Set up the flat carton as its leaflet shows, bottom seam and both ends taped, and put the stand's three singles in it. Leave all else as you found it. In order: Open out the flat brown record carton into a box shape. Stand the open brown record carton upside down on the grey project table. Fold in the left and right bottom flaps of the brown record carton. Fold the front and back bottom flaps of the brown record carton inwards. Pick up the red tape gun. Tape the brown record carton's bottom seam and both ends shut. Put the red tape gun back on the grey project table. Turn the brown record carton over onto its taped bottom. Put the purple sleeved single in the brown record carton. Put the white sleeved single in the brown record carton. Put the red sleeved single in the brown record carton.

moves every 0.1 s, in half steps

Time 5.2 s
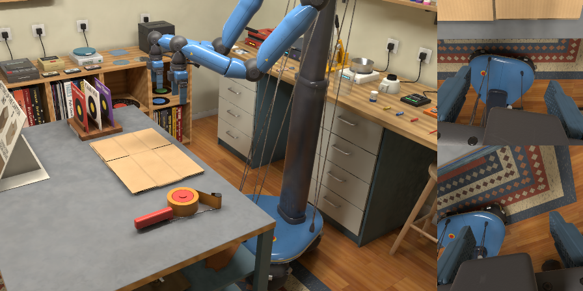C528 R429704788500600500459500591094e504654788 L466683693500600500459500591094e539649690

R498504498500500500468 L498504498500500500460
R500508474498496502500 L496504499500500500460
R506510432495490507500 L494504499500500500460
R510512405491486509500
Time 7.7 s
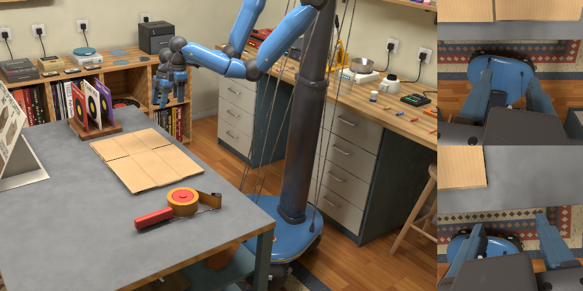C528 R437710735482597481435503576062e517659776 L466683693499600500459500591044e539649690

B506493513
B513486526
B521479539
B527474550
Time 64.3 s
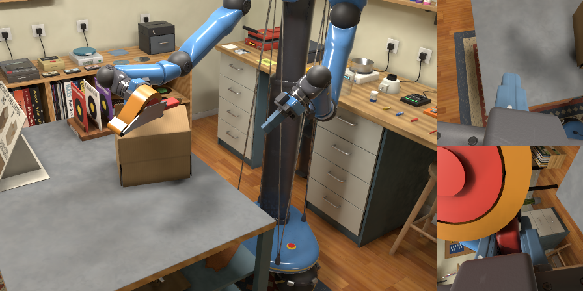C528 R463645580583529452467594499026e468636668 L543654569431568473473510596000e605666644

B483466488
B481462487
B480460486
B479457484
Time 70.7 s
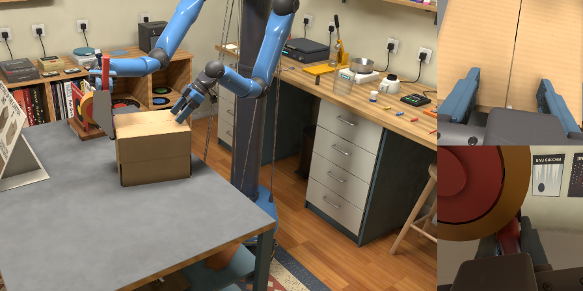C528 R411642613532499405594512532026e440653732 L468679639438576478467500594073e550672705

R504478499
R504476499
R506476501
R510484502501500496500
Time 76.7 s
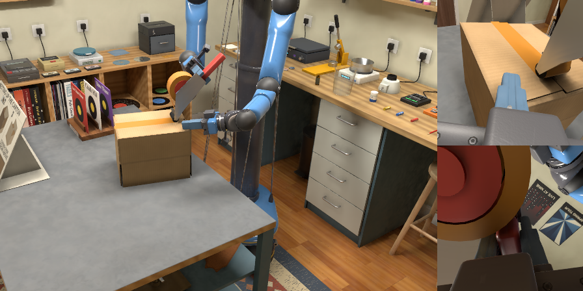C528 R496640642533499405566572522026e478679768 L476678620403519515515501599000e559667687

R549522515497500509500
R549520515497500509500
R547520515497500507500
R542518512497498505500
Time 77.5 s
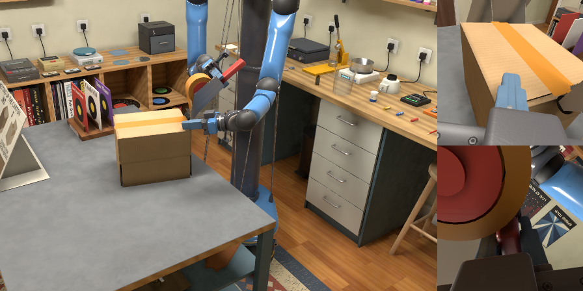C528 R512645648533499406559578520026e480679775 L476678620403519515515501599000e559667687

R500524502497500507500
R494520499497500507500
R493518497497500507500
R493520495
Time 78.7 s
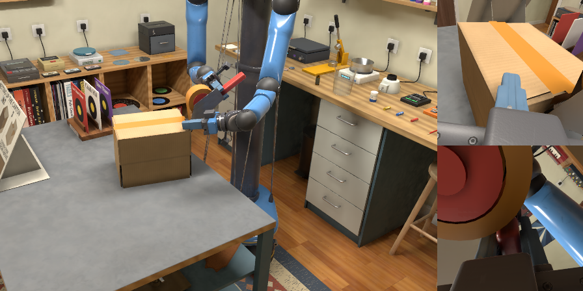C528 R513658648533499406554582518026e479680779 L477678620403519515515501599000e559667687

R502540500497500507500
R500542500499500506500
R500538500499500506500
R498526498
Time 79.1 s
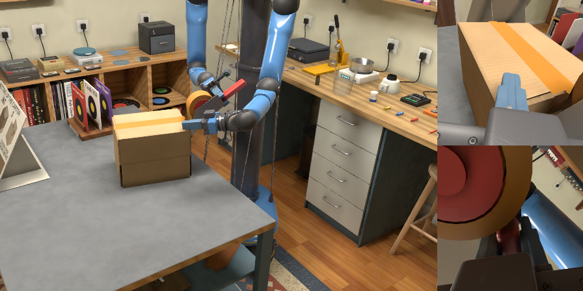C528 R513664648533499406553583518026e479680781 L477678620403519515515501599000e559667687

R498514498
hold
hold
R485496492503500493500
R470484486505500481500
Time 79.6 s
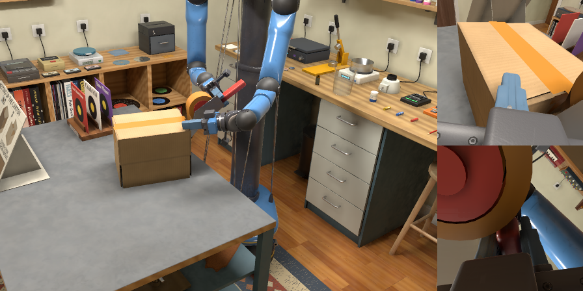C528 R512664648533499406555581519026e479680780 L477678620403519515515501599000e559667687

R463478485507500477500
R466478487507502479500
R472480488507502481500
R480484491506500483500
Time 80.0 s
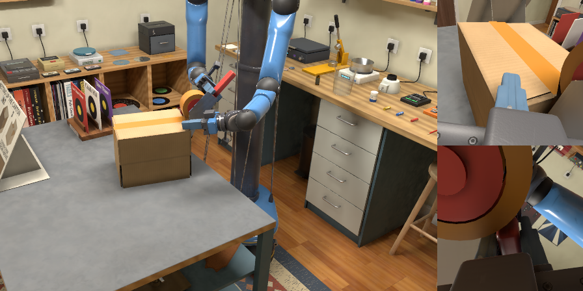C528 R505657645533499405570567524026e479680777 L476678620403519515515501599000e559667687

R500490498504500487500
R517494506501500494500 L500520500501500496500
R527488516500500498500 L506518501501500492500
R528474526502500498500 L514514500500500488500
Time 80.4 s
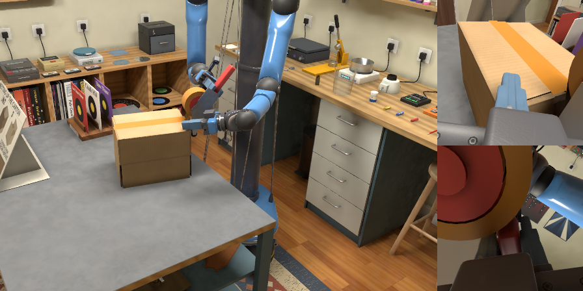C528 R507653647533499405575562525026e479680777 L477678620403521515515501599000e559667687

R520454537501500496500 L526506498499500482500
R509436547499500496500 L536496497496500476500
R500422555501498496500 L542488496496500472500
R498422555501498494500 L542488498496500472500
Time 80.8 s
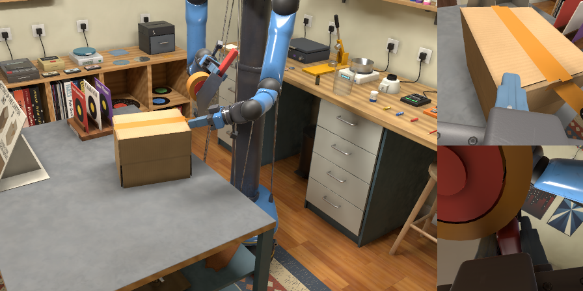C528 R510638656532500405577558526026e479680780 L484675619408537514515500599000e560667687

R499454535 L526496500497500482500
R500490512 L510504500
hold
hold
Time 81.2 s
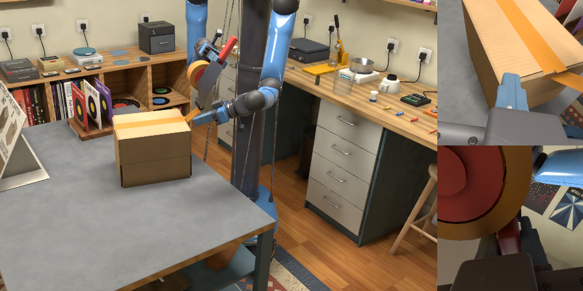C528 R509631661533499406578556527026e479680780 L488674619411544514515500599000e561666686

L498510500
hold
R502508502 L499508504
L496508503
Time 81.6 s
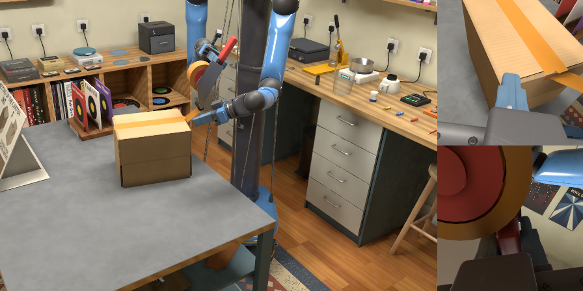C528 R509632660533499406578556527026e479680780 L487674619411544514515500599000e561666686

hold
hold
hold
R507532483494498515500 L468510501500498514500
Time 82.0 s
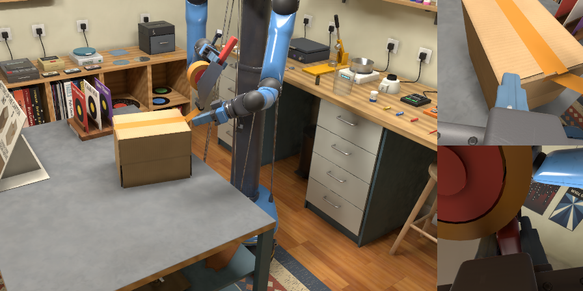C528 R510632660533499406578556527026e479680780 L487674619411544514515500599000e560666686

R515554467490498530500 L438510501502494528500
R514560461488498530500 L434514502504492528500
R513554464490498528500 L444516502504492524500
R510546472491498524500 L462522502503496518500
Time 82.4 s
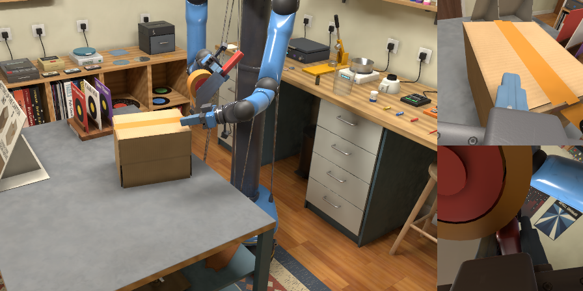C528 R513642652535499406565573523026e479680778 L474674619404526510511500599000e557667688

R506536483494498517500 L478526503502498512500
R500528488496500513500 L490528503
R497522490495500509500 L498530502
R493520493497500507500 L500524500
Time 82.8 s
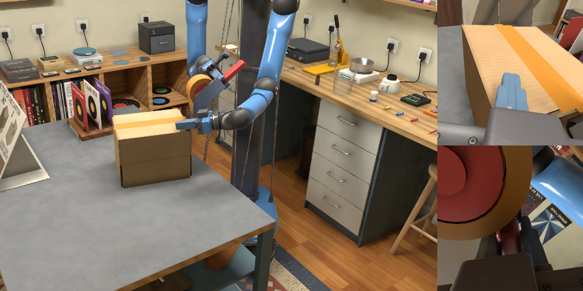C528 R513647649536499407557579521026e480680776 L471678619403520510510500599000e557667688

R487518496499502506500 L500524500
R487516494499500506500
R487518492 L500526500
R491518493497500507500
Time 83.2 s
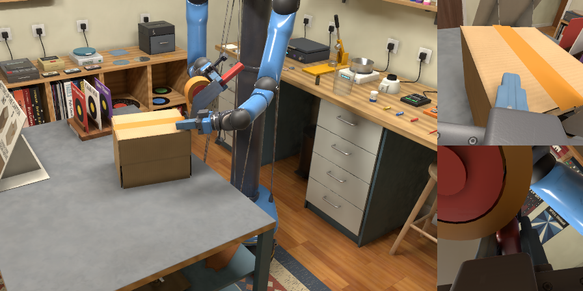C528 R511648648536499407556580521026e479679776 L471678619402519510510501599000e557667688

R495518495
R497522496
R496524499497500507500
R498528498497500509500
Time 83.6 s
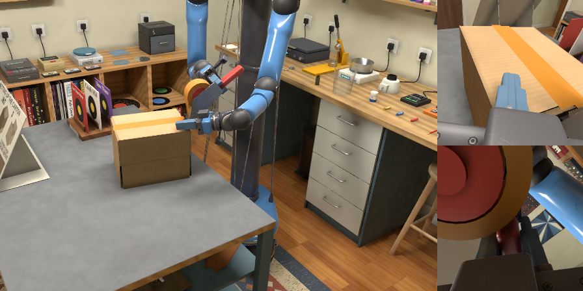C528 R511651648536499407556580520026e479680777 L471678619402519510510501599000e557667688

R497530496
R497532496
R496534499497502507500
R496534499497502509500
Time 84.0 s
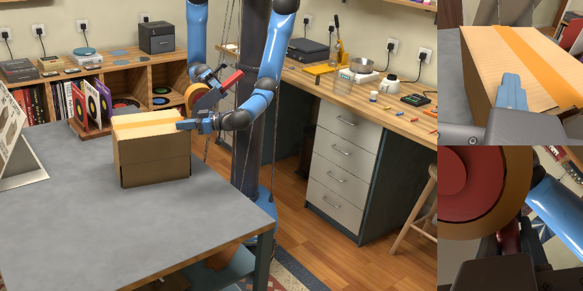C528 R511656648535499406555581520026e479680779 L471678619402519510510501599000e557667688

R495532497497500509500
R495534497
R495534497497500509500
R498534498
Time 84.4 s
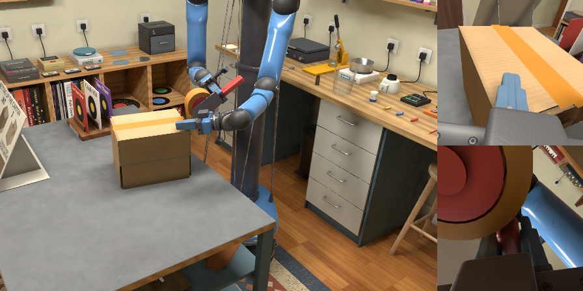C528 R512661648536499407553582520026e479680780 L471678619402519510510501599000e557667688

R496532499
R496522499497500507500
R495514497
hold
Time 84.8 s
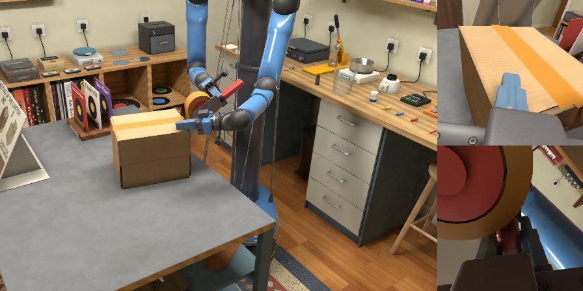C528 R512665649536499407553583519026e479680781 L471678619402519510510501599000e557667688

hold
R483496493501500496500
R470484488506498487500
R464480487507498483500
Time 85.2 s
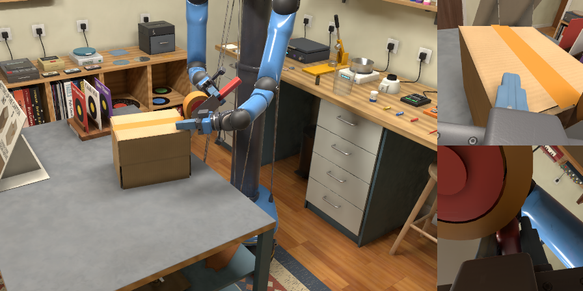C528 R509662648536500407559578523026e479680780 L471678619402519510510501599000e557667688

R464482487506498483500
R464484489506498483500
R468484489506498485500
R481486493504500487500
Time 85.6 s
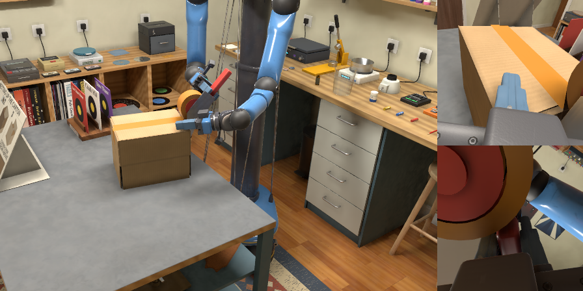C528 R502657646538499407570565528026e479680777 L471678619402519510510501599000e557667688

R493490497503500491500
R511494504501498494500
R522494511 L502524502501500494500
R523486521502500498500 L514520502500500490500
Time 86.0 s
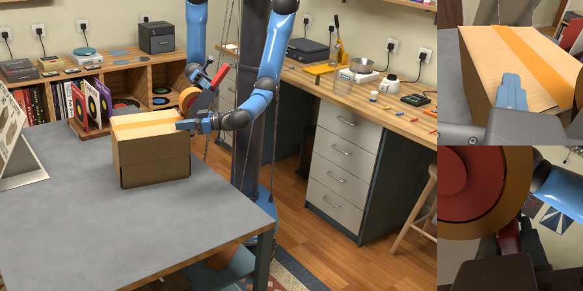C528 R504653647538499408574561530026e479680777 L471678619402519510510501599000e557667688

R521472529 L526516500500500484500
R514454538500500498500 L539506502499500478500
R507440547500498498500 L549498503498500474500
R502428554501498496500 L557488500498500474500
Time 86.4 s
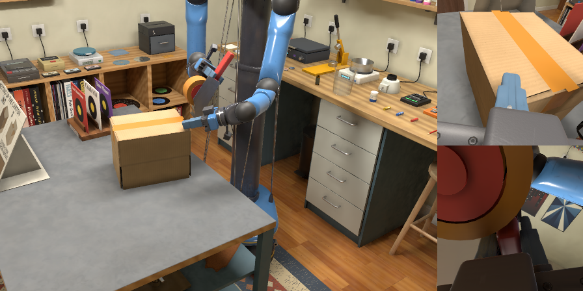C528 R507642655538499408575558531026e479680781 L479677619406533509510500600000e559668689

R498428553 L557488502498500476500
R499460533500500498500 L536496501498500484500
R500492510
L500510500
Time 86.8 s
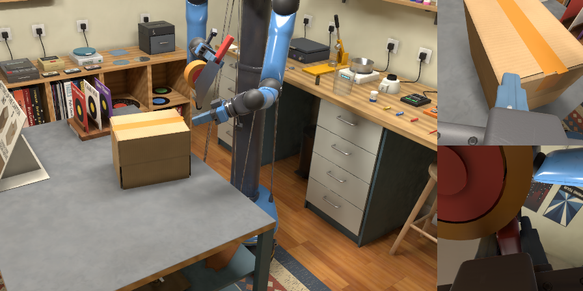C528 R507631663538499408577556531026e479680782 L486674619411544508510501600000e561668689

R500508498498500502500
hold
R500508502
hold
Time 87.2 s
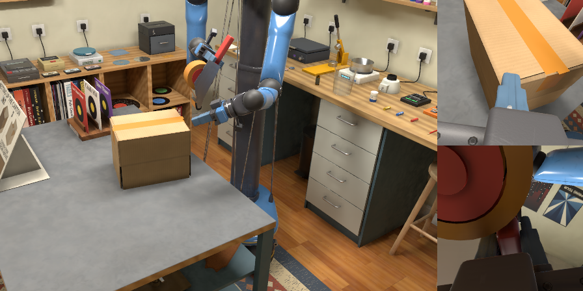C528 R506631662538499408577556531026e479680782 L486674619411544509510500600000e561668689

hold
L502510500
R500510502 L502510500
hold
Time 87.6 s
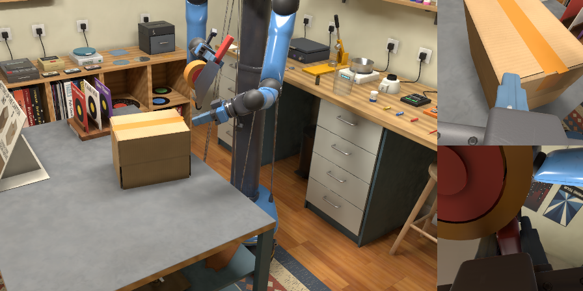C528 R506632663538499408577556531026e479680782 L486674619411544509510500600000e561668689

hold
hold
B501503501
B504510503
B509521505
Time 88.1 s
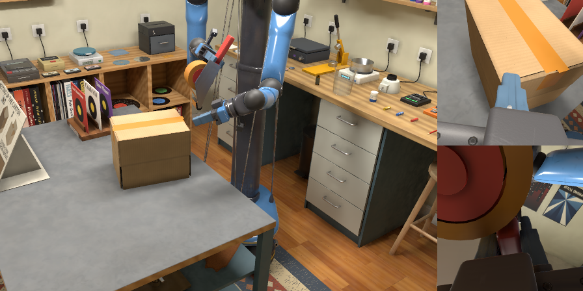C528 R507631662539499408577556531026e480680780 L488673618411544508509501600000e562668688

B514532507
B518541510
B521548512
B523554513
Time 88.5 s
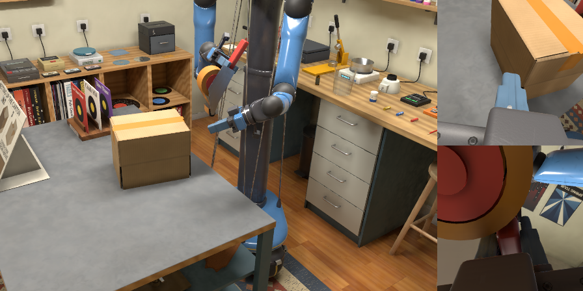C528 R523632646541499409576556534026e491680764 L504674602410544506507500600000e577668674

B524557514
B525558514
B525558514
B523555514
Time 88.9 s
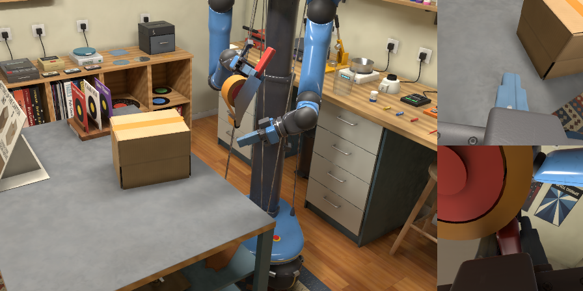C528 R546632624545499411574556537026e509680741 L529674579410544502502500600000e598668654

B521550513
B519544511
B515536508
B511525506
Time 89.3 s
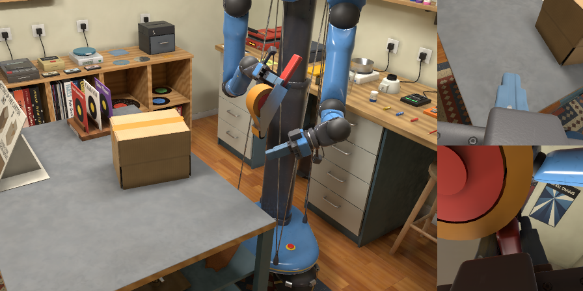C528 R566632607548500412573556540026e524680723 L550674562410543499499500600000e616668640

B506514504
B503505502
B505505502
B511511504
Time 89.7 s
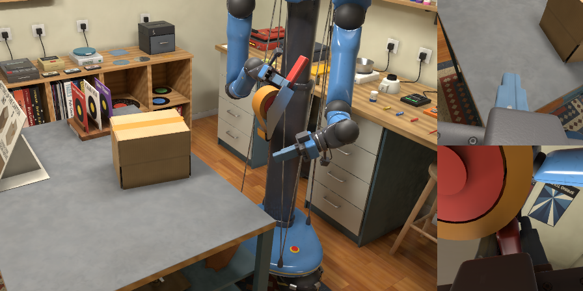C528 R569631604549499413572556540026e527680719 L554674559410544498498501600000e620668636

B517519507
L510516488 B522525509
B526531511
B530535513
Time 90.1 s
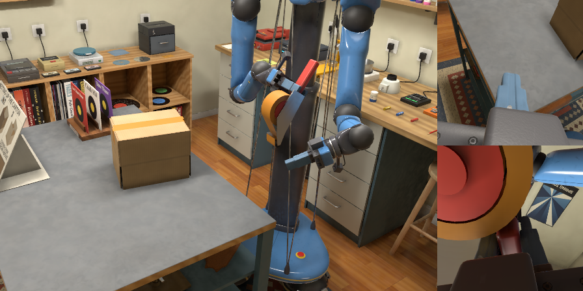C528 R578632591551499414571556542026e533680705 L565674545410544496495500600000e628668625

B532537514
B533537514
B533537514
B533537514
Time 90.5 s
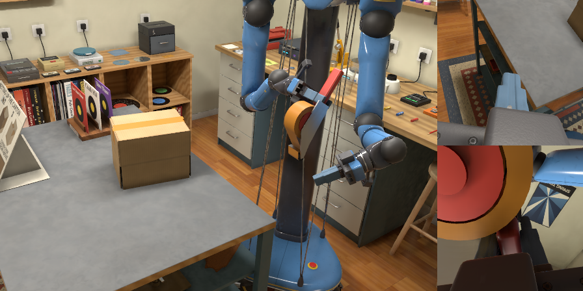C528 R594632572555499416569556545026e544680684 L583674525410544492491500600000e643668608

B530535513
B527531512
B523525510
B518519508
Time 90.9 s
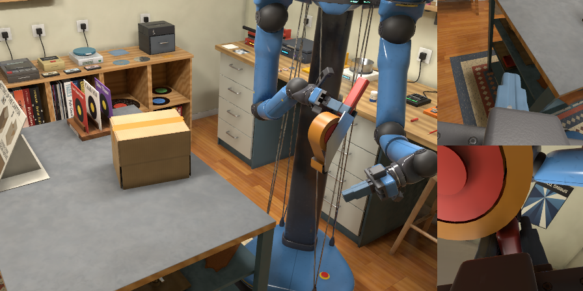C528 R609632555558500418568556548026e554680666 L599674508411544489487500599000e655668593

B511513505
B505507502
hold
hold
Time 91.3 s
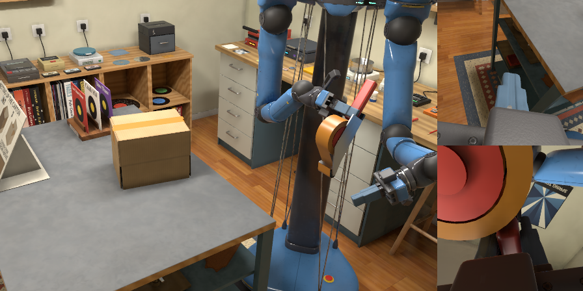C528 R612632552559499419567556548026e557680661 L603674505411544488487500599000e659668590

hold
hold
hold
hold
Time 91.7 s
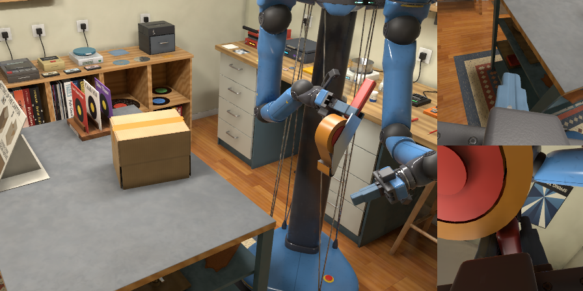C528 R611632552559499419567556548026e557680662 L602674505411544488487500599000e658668590

hold
hold
R479522497490488516500 L498500502
R458544488480478529500
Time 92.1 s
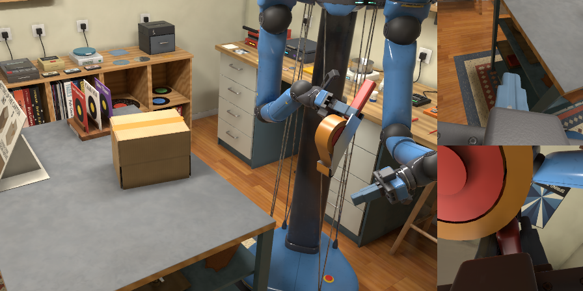C528 R610633552562500421563560549026e557680661 L602673505411544488487500599000e658668590

R443560482473474536500
R436568481471474539500
R436568481468474539500 L500510500
R437566483466476540500
